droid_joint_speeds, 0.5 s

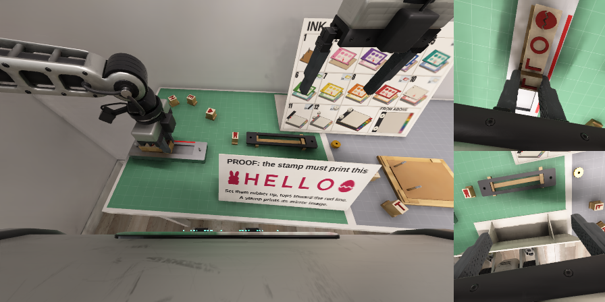R joints 90 51 -61 119 -74 115 -108, 349 -202 245, 0 0 -100, 0 -100 0, 110. L joints 100 48 -114 123 -93 72 -20, 353 173 48, 0 0 -100, 100 -8 0, 25. Torso joints 420. Base. Head 0 59. Camera 108 0 417, 52 0 -86, 0 -100 0

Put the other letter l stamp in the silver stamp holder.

[0.00, 0.00, 0.00, 0.00, 0.00, 0.00, 0.00, 0.00, -0.03, -0.01, -0.02, -0.02, -0.04, -0.02, 0.00, 0.81, 0.000, 0.000, 0.000, 0.000, 0.00, 0.00]
